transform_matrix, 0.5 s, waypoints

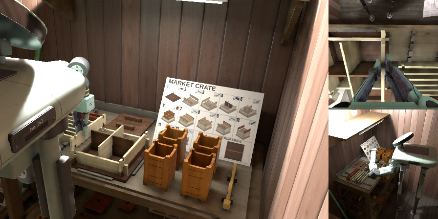R 493 -13 130, 0 0 -100, 15 99 0, 8. Base. Camera -379 -470 663, 90 15 -41, 19 -98 6
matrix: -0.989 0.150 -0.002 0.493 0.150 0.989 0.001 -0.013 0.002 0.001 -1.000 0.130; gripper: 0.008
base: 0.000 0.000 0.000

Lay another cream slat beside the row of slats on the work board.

matrix: -0.997 0.075 -0.001 0.496 0.075 0.997 -0.001 0.000 0.001 -0.001 -1.000 0.167; gripper: 0.000
